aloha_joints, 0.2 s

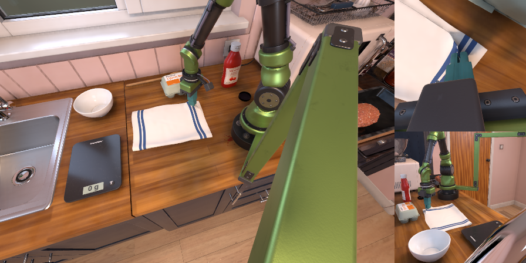R joints -2 15 -5 136 -6 33 -9, 281 -15 32, 0 0 -100, -8 -100 0, 2. Camera 15 436 537, 28 -51 -81, -88 -47 0
[-0.032, 0.264, -0.089, 2.375, -0.101, 0.581, -0.165, 0.02]

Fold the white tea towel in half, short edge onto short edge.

[0.003, 0.293, -0.091, 2.372, -0.083, 0.551, -0.200, 0.02]
